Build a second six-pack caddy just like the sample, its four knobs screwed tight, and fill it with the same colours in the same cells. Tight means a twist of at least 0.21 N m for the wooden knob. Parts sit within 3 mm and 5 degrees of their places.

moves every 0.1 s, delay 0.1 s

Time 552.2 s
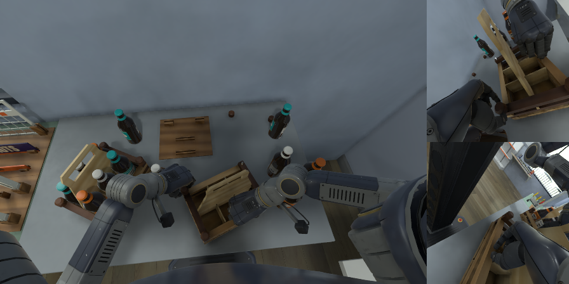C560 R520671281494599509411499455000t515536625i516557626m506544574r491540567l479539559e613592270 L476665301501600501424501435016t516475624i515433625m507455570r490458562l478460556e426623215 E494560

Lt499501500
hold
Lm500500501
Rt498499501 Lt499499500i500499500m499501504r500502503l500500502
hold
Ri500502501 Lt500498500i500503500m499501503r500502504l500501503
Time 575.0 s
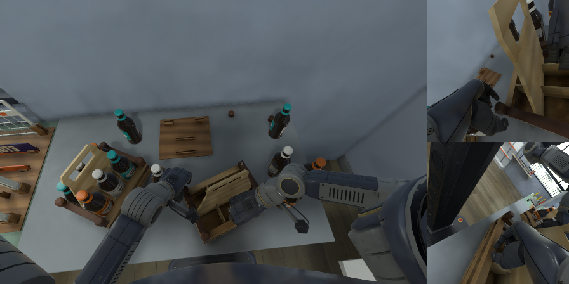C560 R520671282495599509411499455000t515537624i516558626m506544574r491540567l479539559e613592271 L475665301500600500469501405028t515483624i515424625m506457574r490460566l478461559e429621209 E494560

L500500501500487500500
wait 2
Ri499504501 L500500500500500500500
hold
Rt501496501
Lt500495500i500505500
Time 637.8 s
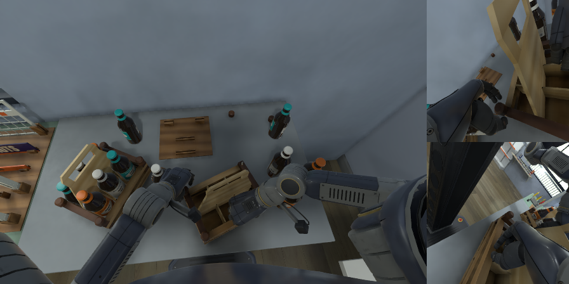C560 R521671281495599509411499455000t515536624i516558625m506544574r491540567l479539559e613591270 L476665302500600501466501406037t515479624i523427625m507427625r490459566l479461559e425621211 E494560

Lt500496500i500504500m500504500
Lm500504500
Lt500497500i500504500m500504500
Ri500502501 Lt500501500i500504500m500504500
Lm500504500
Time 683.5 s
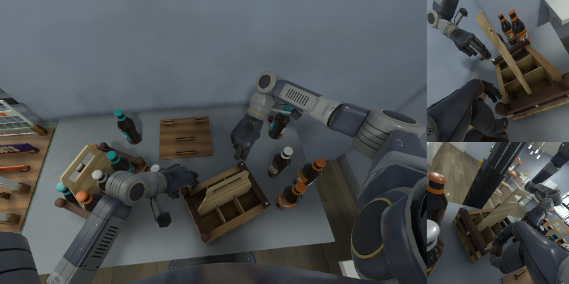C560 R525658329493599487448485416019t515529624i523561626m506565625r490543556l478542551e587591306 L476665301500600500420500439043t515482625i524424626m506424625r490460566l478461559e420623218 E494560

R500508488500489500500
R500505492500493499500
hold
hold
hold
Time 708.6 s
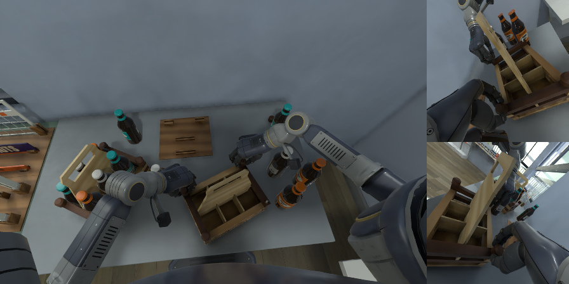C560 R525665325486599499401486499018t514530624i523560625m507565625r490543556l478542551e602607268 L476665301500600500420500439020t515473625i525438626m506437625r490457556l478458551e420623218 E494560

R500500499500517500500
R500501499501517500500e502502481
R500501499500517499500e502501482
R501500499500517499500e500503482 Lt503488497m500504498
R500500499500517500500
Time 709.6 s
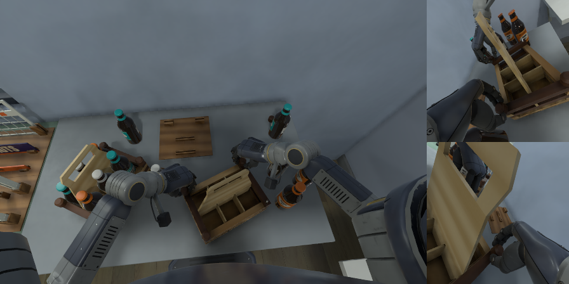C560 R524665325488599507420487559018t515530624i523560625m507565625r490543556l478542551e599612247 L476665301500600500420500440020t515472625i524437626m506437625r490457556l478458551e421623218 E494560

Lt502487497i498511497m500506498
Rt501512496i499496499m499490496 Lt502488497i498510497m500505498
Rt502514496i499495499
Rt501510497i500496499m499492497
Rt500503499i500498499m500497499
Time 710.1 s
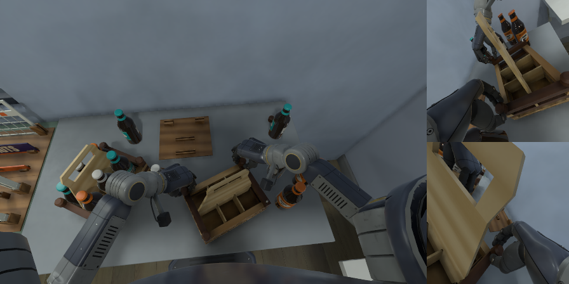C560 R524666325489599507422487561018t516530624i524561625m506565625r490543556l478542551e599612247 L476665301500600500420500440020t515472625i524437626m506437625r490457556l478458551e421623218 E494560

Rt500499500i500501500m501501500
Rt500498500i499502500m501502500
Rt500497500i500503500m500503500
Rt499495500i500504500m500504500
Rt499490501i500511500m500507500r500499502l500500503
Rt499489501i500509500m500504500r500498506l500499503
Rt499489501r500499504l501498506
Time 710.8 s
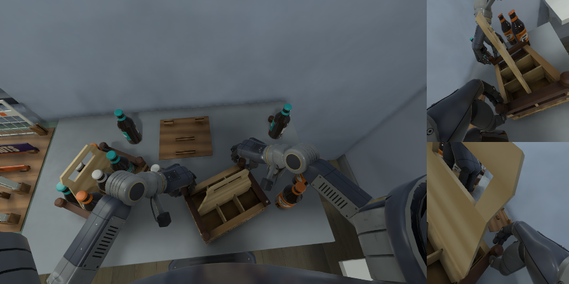C560 R524665325489599507422487561031t515525624i524570625m507573625r490542557l478541552e599612246 L476665301500600500420500440020t515472625i524437626m506437625r490457556l478458551e420623218 E494560

Rt499491500l500499504
R500501499500499499500t499492500r500500502l500500503
R500501499500495499500l500500502
R500501500500490498500r500500502
R501501501500488498500t500496501r500500502
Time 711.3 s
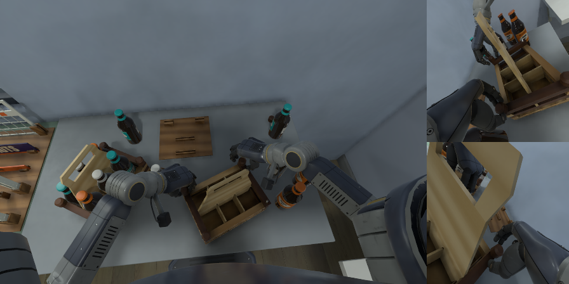C560 R524665325490599506419488557040t515518624i524573625m507573625r490541562l478540558e599612248 L476665301500600500420500440020t515472625i524437626m506437625r490457556l478458551e420623218 E494560

R500501500500487498500r500500502l500500501
R500501500500486498500t499500501r500500502
R500499500499486498500t500505500
R500498500499486497500r500499501l501499501
R500499501500485497500
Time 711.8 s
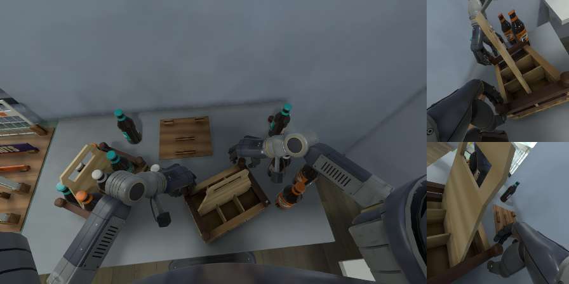C560 R525666326493600503407493535041t515517625i524573625m507573625r490541565l478540559e604607259 L476665301500600500420500440020t515472625i524437626m506437625r490457556l478458551e420623218 E494560

R500499500500484498500t500502500r500499501
R499499499500483499500
R499499499500482499500
R499499500500481498500
R499499499500481498500
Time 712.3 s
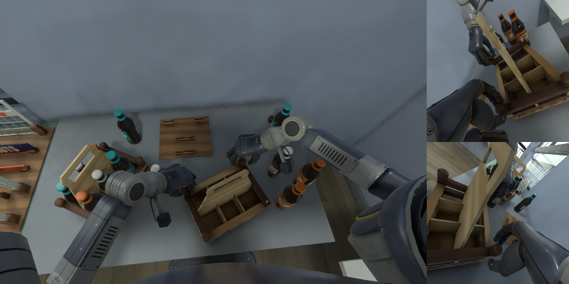C560 R525666326496600501400496503038t515520625i524573625m507573625r490540566l479539560e604603271 L476665301500600500420500440020t515472625i524437626m506437625r490457556l478458551e420623218 E494560

R500500499500481499500
R500500499500480499500
R499500499501480498500
R499500499501480498500e493491523
R500499498500481499500e492491523
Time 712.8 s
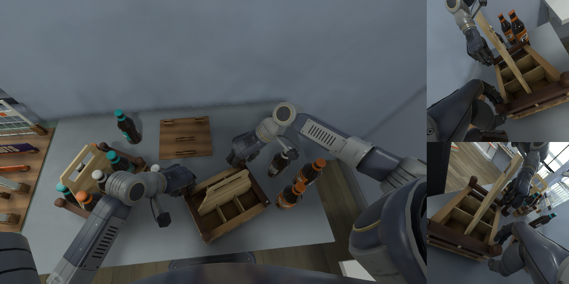C560 R524666326499600501407500462038t515520625i524573625m507573625r490540566l479539560e600599285 L476665301500600500420500440020t515472625i524437626m506437625r490457556l478458551e420622218 E494560

R500499499500481499500
R500500499500481500500 Lt501488497i499510497
R500499499500482500500
R500499499500483500500
R500499499500483500500
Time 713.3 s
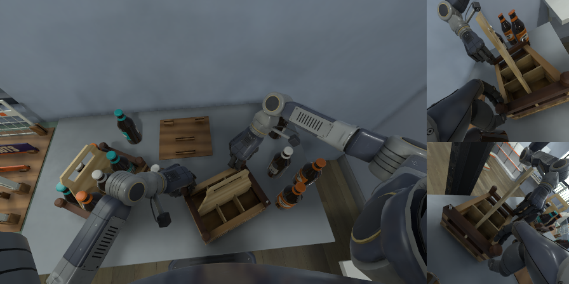C560 R525665326499600501424500435038t515520625i524573625m507573625r490540566l479539560e596597293 L476665301500600500420500439020t515472625i525437626m506437625r490457556l478458551e420622218 E494560

R500499499500484500500
R500500498500485500500e490493515
R500500498500486500500
R500500498500487499500
R500500499500487499500
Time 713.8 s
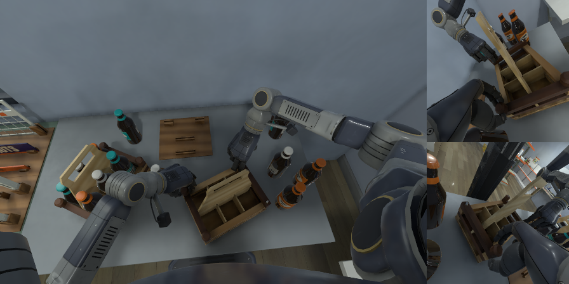C560 R525666326499600500448500415038t515520625i524573625m507573625r490540566l479539560e590593302 L476665301500600500420500439020t515472625i525437626m506437625r490457556l478458551e420622218 E494560

R500500499500487500500
R500499499500489500500
R499499499501493500500
hold
R500500499500500500500
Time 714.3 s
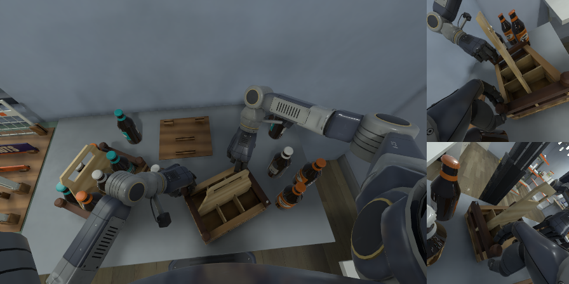C560 R525666326499600500463500407038t515520625i524573625m507573625r490540566l479539560e586592305 L476665301500600500420500439020t515472625i525437626m506437625r490457556l478458551e420622218 E494560

hold
hold
Rt500505500i500496500m499496500
Rt500506500i500495500m499495500
Rt500506500m500495500
Rt500505500i500495500m500495500
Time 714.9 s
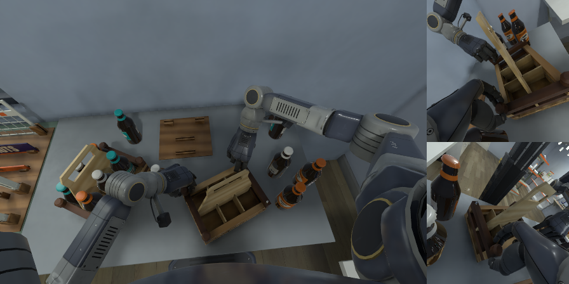C560 R525666326499600500462500407030t515525625i524569625m506569625r490540566l479539560e586592305 L476665301500600500420500439020t515472625i525437626m506437625r490457556l478458551e420622218 E494560

Rt500505500i500495500m500495500
Rt500500499i500495500m500495500
R500499498i500495500m500495500
Ri500495500m500500499
R500499499500501500500i500495500m500501500
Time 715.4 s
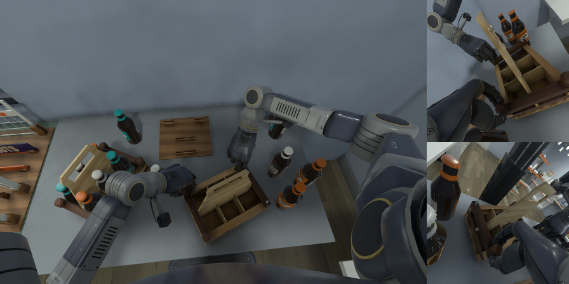C560 R525666326499600500462500407023t515525624i524563625m506564626r490540566l479539560e586592305 L476665301500600500420500439020t515472625i525437626m506437625r490457556l478458551e420622218 E494560

R500500499500506500500t500508499i499498499m500496499r500500499l500500499
R501500499500512500500t501514497i499495498m500492498r500500497l500500497
R500499499500515500500t501510498i499497498m500494498l501500497e511502491
R500499499500516500500t502511498i499495499m500494498r500500497e511501491
R500499499501515500500t502513497i499495498m499493497r500500497l501501497
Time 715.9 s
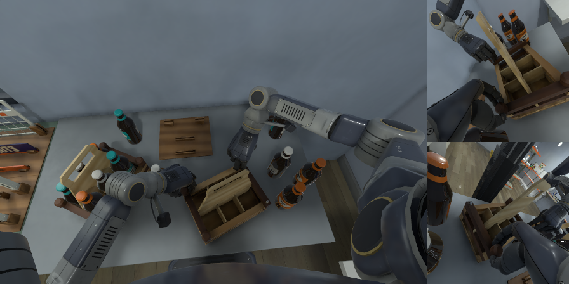C560 R525665326499600500446500416020t514527624i524562625m507563626r490540563l479539557e591594301 L476665301500600500420500439020t515472625i525437626m506437625r490457556l478458551e420622218 E494560

R500499499501515500500i499494498m499492497
R500499499500515500500r500500497l500500498
R500499500500515500500r500501497l500500498
R500499500500516500500l500500498
R501499499500516500500
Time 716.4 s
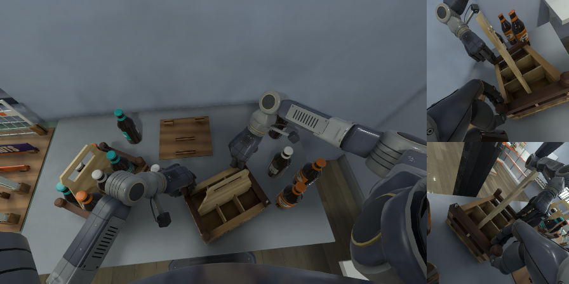C560 R525666326500600500424500435019t515528624i524561625m506563626r490540559l479539554e596597293 L476665301500600500420500439020t515472625i525437626m506437625r490457556l478458551e420622218 E494560

R501499499500515500500t502513496m500491496r500501498l500501498e509502487
R500499499500515500500t503515496i499493498m500490496
R500499499500515500500t503517495i498492497m500489495
R500499499501515500500t503518495i498491497r500501499l500501499
R500499499501515500500t502515496i498492498
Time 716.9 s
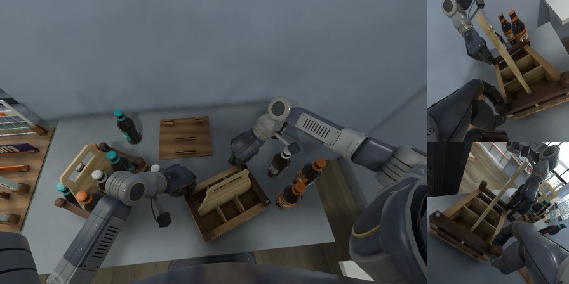C560 R525666326500600500409500459019t515528624i524561625m507563625r490541557l478541551e600599285 L476665301500600500420500439020t515472625i525437626m506437625r490457556l478458551e420622218 E494560

R500499499500515500500t502517495i499491497r500501499 Lt502487496i497511496
R501499499500515500500r500501499e506502487 Lt503485496i497512496m500506498
R501500499500515500500e506501487 Lt503484496i497513496
R501500499500515500500i498492497
R500500499500515500500 Lm500507497
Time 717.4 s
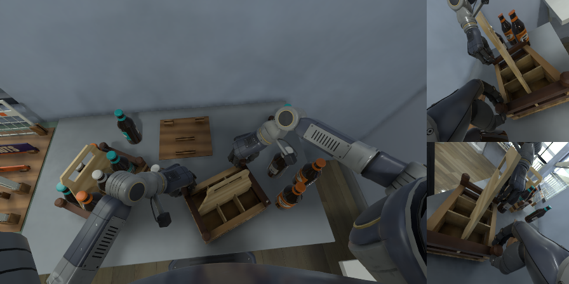C560 R525666326499600500401499487019t515529624i524561625m507563625r490543556l478541551e603601277 L476665301500600500420500439020t515471624i524437626m506437625r490457556l478458551e420622218 E494560

R500499499500515500500
R501499499500516499500
R501499499501516499500
R501499499501515500500
R500499499500515500500
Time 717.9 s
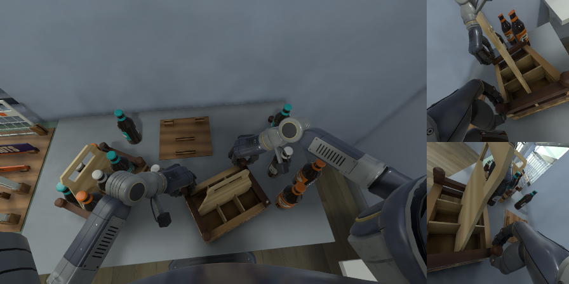C560 R525666326500600501401500514019t515529624i524561625m507563625r490543556l478541551e604603271 L476665301500600500420500440020t515471625i524437626m506437625r490457556l478458551e420623218 E494560

R500500499500515500500
R501500499500515500500e500504489
R501499499500515499500t503515496i499493498
R501499499500515499500t503517495i499492497m499488495
R501499499500514500500
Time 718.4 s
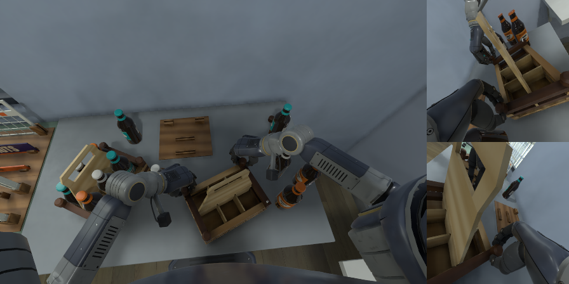C560 R524666326500600500409500541019t515529624i524561625m507563625r490543556l478541551e604606264 L476665301500600500420500440020t515471625i524437626m506437625r490457556l478458551e420623218 E494560

R500499499500509500500
hold
hold
Rt501513496i498494498m499491496
Rt500505499i499498499m500497499
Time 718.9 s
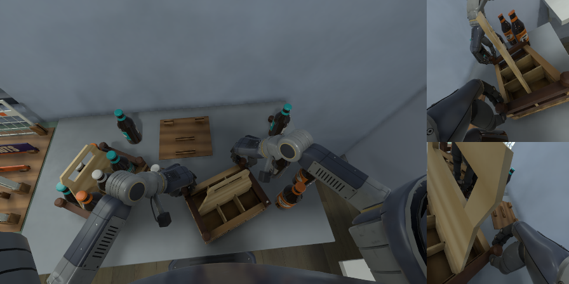C560 R524666326500600500416500554019t516528624i524561625m506563625r490543556l478541551e602609259 L476665301500600500420500440020t515471625i524437626m506437625r490457556l478458551e420623218 E494560

Rt500499500i500501500m500501500
Rt500498500i501502500m500502500
Rt500497500i500503500m500503500
Rt500496500i500503500m500504500
Rt499493500i500509500m500508500r500499504l500500503 Lt502487496i498512495m499505498
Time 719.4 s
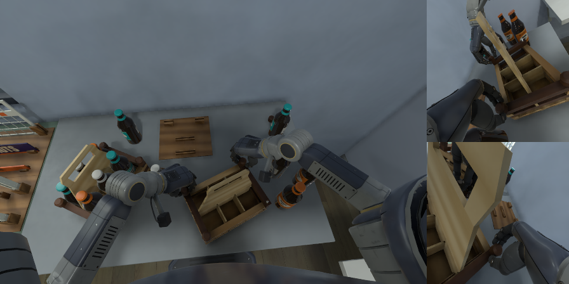C560 R525666326500600500415500553025t516526624i524565625m506566626r490543556l478541551e602609259 L476665301500600500420500440020t515471625i524437626m506437625r490457556l478458551e420623218 E494560

Rt499495500i500508500l500499503 Lt501490497i498511496m500504498
Rr500498507l501498506 Lm500504499
Ri499502500r500499504l500499503 Lt502489497i498510497
hold
Rr500500502l500500502
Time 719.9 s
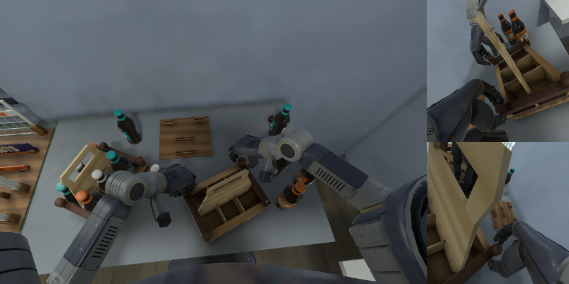C560 R525666326500600500415500553038t515520624i524573625m506574626r490541562l478540556e602608259 L476665301500600500420500439020t515472624i525437626m506437625r490457556l478458551e420623218 E494560

R499499498500497500500
R500499498500481500500r500500503l501499503
R501500499500463499500e511476541
R501500501500455500500
R500499500500454501500
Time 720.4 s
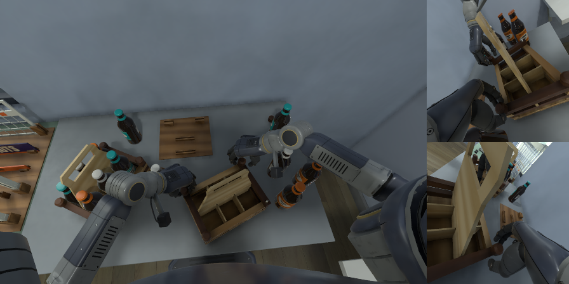C560 R525666326501600500402501519039t515520624i524573625m506574626r490541566l479539559e605603269 L476665301500600500420500439020t515472624i525438626m506437625r490457556l478458551e420623218 E494560

R499498499501454501500
R499498498500454501500
R499499499500454500500e477488544
R500499499500454500500e474485544
R500500499500455500500e470486540
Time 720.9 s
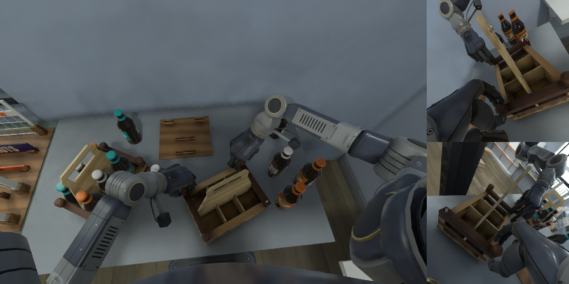C560 R525665326500600500429500430039t515520624i524573625m506574626r490541566l479539559e595594297 L476665301500600500420500439020t515473624i525438626m506437625r490457556l478458551e420622218 E494560

R499500499500458500500e469488533
R499499499500474500500e480492520
R500499499500491500500
hold
hold
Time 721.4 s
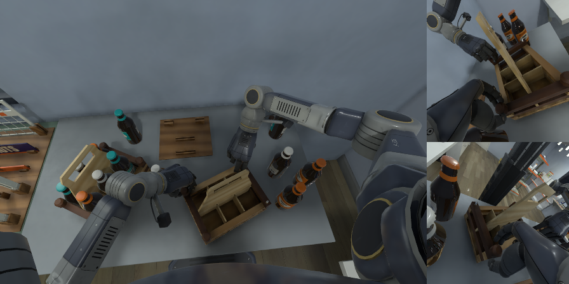C560 R525665326499600500463499407039t515520624i524573625m506574626r490541566l479539559e587591306 L476665301500600500420500439020t515472624i525438626m506437625r490457556l478458551e420622218 E494560

hold
hold
Rt500504500i500496500m500494499
hold
Rt500504500i500496500m500495500
Rt500504500i500496500m500496500
